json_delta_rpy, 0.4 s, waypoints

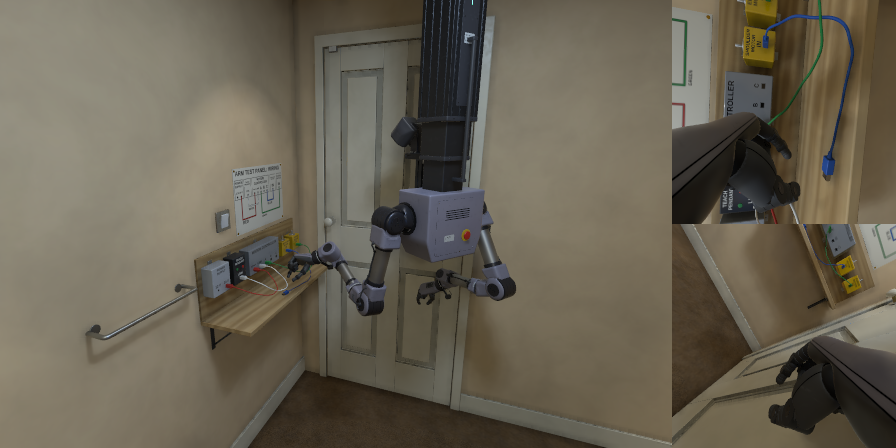R 300 -230 677, 38 -19 -90, 63 77 11, 15, tips 14 25 124, 22 67 126, 5 43 74, -11 40 66, -27 38 59. L 452 455 907, -5 74 -67, -96 -21 -17, 18, tips 15 -23 124, 22 -69 126, 5 -43 74, -11 -40 66, -27 -38 59. Base. Camera -990 1017 1532, 85 -47 -24, -49 -87 0

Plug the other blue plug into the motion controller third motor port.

{"right": {"position": {"x": 0.2, "y": 0.4, "z": 0.0}, "rotation": {"roll": 0.1, "pitch": 0.0, "yaw": 0.0}, "thumb": {"thumb_x": -0.2, "thumb_y": -0.3, "thumb_z": -0.4}, "index": {"index_x": 0.4, "index_y": 0.6, "index_z": -0.5}, "middle": {"middle_x": 0.0, "middle_y": 0.0, "middle_z": 0.1}, "ring": {"ring_x": -0.1, "ring_y": 0.0, "ring_z": -0.3}, "little": {"little_x": -0.3, "little_y": -0.2, "little_z": -0.5}}, "left": {"position": {"x": 16.1, "y": 19.2, "z": -69.0}, "rotation": {"roll": 0.1, "pitch": 0.4, "yaw": 7.2}, "thumb": {"thumb_x": 0.1, "thumb_y": -0.1, "thumb_z": 0.0}, "index": {"index_x": 0.2, "index_y": -0.4, "index_z": -0.2}, "middle": {"middle_x": 0.0, "middle_y": -0.3, "middle_z": -0.2}, "ring": {"ring_x": -0.2, "ring_y": -0.2, "ring_z": -0.1}, "little": {"little_x": -0.3, "little_y": -0.1, "little_z": -0.2}}}
